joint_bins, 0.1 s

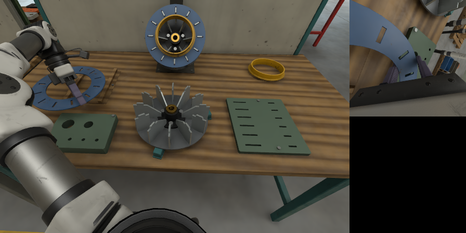R joints -42 113 122 52 38 109 62, 769 181 91, -46 -22 -86, -77 -38 51, 46. Torso joints 549. Base. Camera 248 -20 499, 65 -18 -74, -26 -97 0

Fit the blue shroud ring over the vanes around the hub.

127 132 126 131 126 130 126 84 128 128 128 128
